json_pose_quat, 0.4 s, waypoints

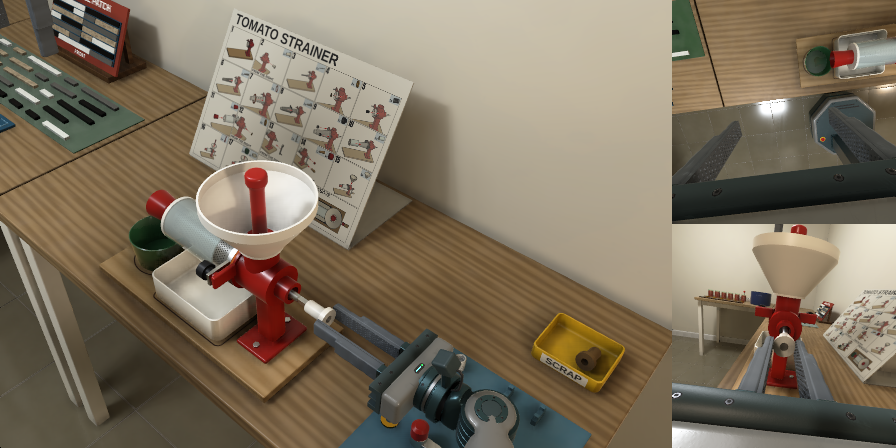R 586 -94 153, 0 100 0, 100 0 0, 30. L 516 471 442, 0 0 -100, 0 -100 0, 128. Base. Camera 93 -508 888, 58 49 -65, 65 -76 2
{"right": {"position": [0.586, -0.094, 0.153], "rotation": [0.500, -0.501, -0.499, -0.500], "gripper": 0.030}, "left": {"position": [0.516, 0.471, 0.442], "rotation": [0.000, 1.000, 0.000, -0.001], "gripper": 0.128}, "base": [0.000, 0.000, 0.000]}

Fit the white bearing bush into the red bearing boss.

{"right": {"position": [0.587, -0.051, 0.155], "gripper": 0.000}, "left": {"rotation": [0.000, 1.000, 0.000, 0.000]}}
